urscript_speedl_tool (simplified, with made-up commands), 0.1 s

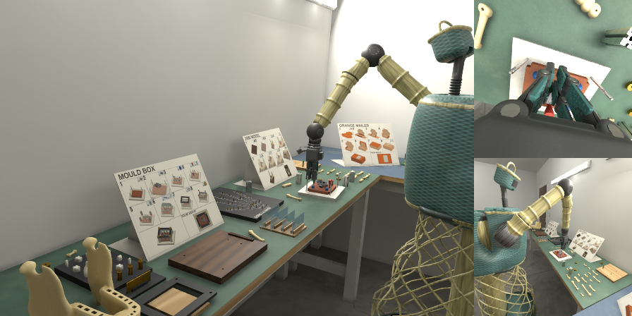R 405 543 2023, 0 100 0, 44 0 90, 8. Base. Camera 1487, 1 22 97, 100 -4 0

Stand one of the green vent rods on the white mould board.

speedl(in_tool([-0.008, 0.007, 0.022, 0.00, 0.00, 0.00]), a=5)
rq_move(255)
set_base([0.000, 0.000, 0.00])
